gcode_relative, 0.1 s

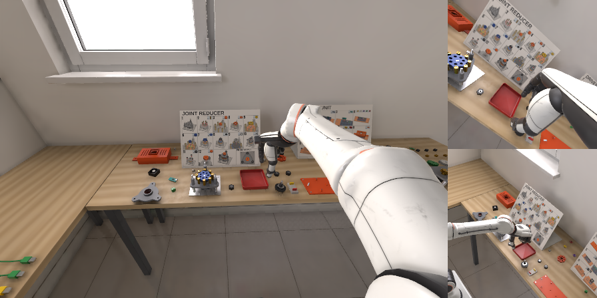R 555 -42 146, 1 -1 -100, 100 8 1, 43, tips 21 22 177, 21 111 178, 8 62 105, -14 57 94, -30 55 84. Base. Camera 29 152 586, 83 -4 -56, -5 -100 0

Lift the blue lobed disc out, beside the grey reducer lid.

G91 G1 X2.7 Y22.8 Z0.2 A0.2 B0.0 C1.5 S43.4
